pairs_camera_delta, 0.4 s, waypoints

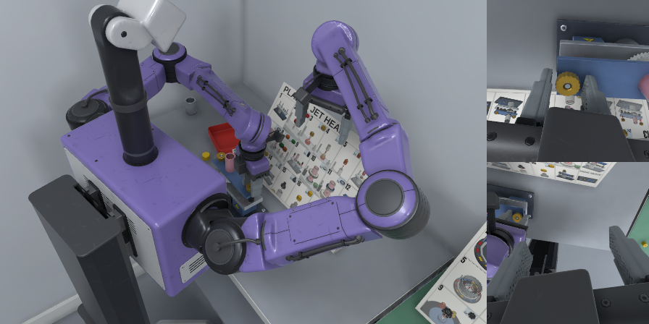R 173 -75 982, 0 72 70, 83 39 -40, 94. L 23 65 1199, 0 71 70, -47 -62 63, 37. Base. Camera 1014, 0 -72 -70

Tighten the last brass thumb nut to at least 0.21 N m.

R: position x=+0 y=+0 z=+0 | L: position x=+0 y=+0 z=-1 rotation rx=-0.2 ry=-42.2 rz=-41.2 | base forward=+0 left=+0 turn_left=+0.0
